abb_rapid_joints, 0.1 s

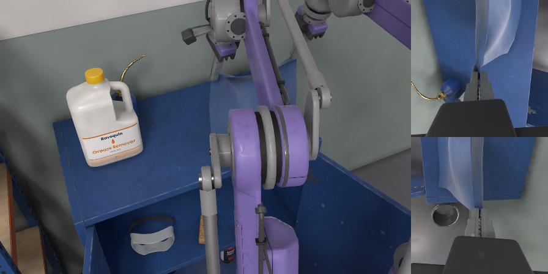R joints 8 11 83 4 64 -100, 574 -249 1164, 38 0 -92, 92 0 38, 2. L joints -21 17 81 -10 65 -67, 575 -6 1165, 38 0 -93, -93 0 -38, 2. Torso joints 330. Camera -190 335 1680, 70 -29 -65, -40 -92 -3
T_ROB_R: MoveAbsJ [8.5,11.4,83.1,4.0,63.6,-99.5], vmax, fine, tool0;
T_ROB_R: g_MoveTo 1.6;
T_ROB_L: MoveAbsJ [-20.9,16.8,81.4,-10.0,65.5,-67.0], vmax, fine, tool0;
T_ROB_L: g_MoveTo 2.1;
Set_torso [329.9];

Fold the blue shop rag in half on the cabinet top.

T_ROB_R: MoveAbsJ [8.9,9.3,77.7,4.1,63.6,-100.0], vmax, fine, tool0;
T_ROB_R: g_MoveTo 1.1;
T_ROB_L: MoveAbsJ [-21.6,15.0,76.1,-10.3,65.6,-66.3], vmax, fine, tool0;
T_ROB_L: g_MoveTo 1.6;
